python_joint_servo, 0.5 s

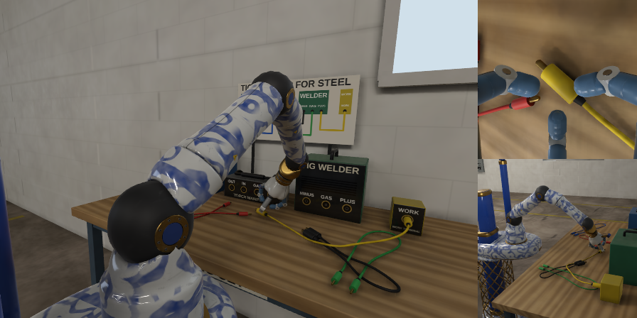R joints 22 48 15 82 32 43 88, 670 10 898, 30 49 -82, -45 -68 -57, 35, tips 0 -26 132, 22 12 133, -22 13 132. Torso joints 517. Base. Camera -186 -229 1216, 91 38 -15, 38 -92 2
arm.servo_j([0.377, 0.839, 0.267, 1.430, 0.563, 0.753, 1.544])
arm.gripper.move(0.035)
arm.move_thumb(0.000, -0.026, 0.132)
arm.move_index(0.022, 0.012, 0.133)
arm.move_middle(-0.022, 0.013, 0.132)
torso.move(0.517)
base.move(0.000, 0.000, 0.000)

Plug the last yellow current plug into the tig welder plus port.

arm.servo_j([0.367, 0.882, 0.276, 1.434, 0.571, 0.710, 1.518])
arm.move_thumb(0.000, -0.026, 0.131)
arm.move_index(0.022, 0.013, 0.133)
